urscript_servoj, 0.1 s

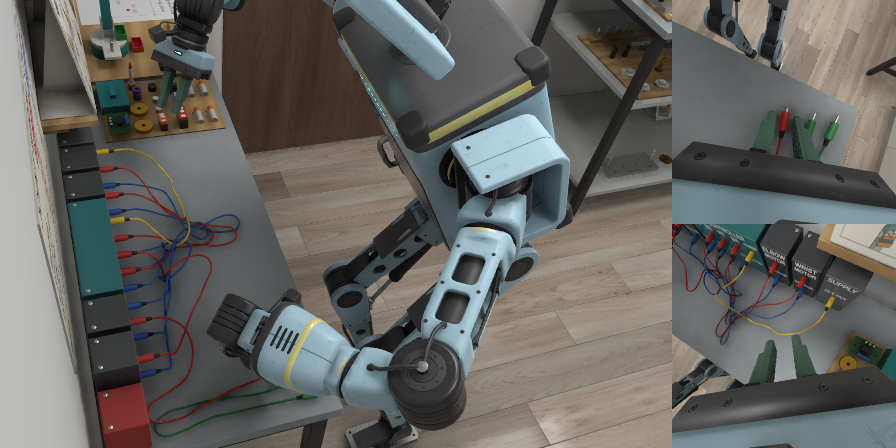R joints 128 74 -100 125 86 -58 10, 482 -275 182, 38 34 -86, 67 -74 0, 23. L joints 99 52 -92 102 101 -90 -119, 383 259 17, -50 -10 -86, -21 98 1, 23. Torso joints 387. Base. Camera 668 898 1110, -32 -62 -72, -94 33 13
servoj([2.2288, 1.2954, -1.7411, 2.1858, 1.5053, -1.0065, 0.1799]) # right
rq_move(202) # right
servoj([1.7291, 0.9068, -1.6108, 1.7813, 1.7655, -1.5753, -2.0741]) # left
rq_move(202) # left
set_torso([0.387])
set_base([0.000, 0.000, 0.0000])

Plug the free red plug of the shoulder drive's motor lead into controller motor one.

servoj([1.7256, 0.9064, -1.6113, 1.7800, 1.7621, -1.5714, -2.0751]) # left
set_base([0.000, 0.000, 0.0001])
